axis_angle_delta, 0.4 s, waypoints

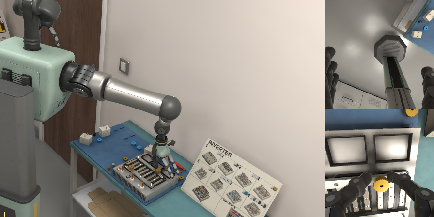R 318 -541 90, -3 -11 -99, -39 -92 11, 23, tips 0 -22 146, 23 101 131, 0 18 147, -23 103 129. L 441 208 546, 0 0 -100, 0 -100 0, 126, tips 0 76 145, 23 -74 147, 0 -74 147, -23 -74 147. Base. Camera -1085 -876 1239, 84 22 -49, 33 -94 14

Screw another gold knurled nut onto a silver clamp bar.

right position: -1.2 0.3 -0.1; rotation: 0.33 0.69 -0.64 1.9; gripper: 0.0; thumb: 0.0 1.9 -0.7; index: 0.0 -0.5 0.5; middle: 0.0 -2.5 -1.0; ring: 0.0 -0.8 0.7
left position: -0.3 0.1 0.1; rotation: -0.19 -0.98 -0.04 0.2
base: 0.0 0.0 0.0
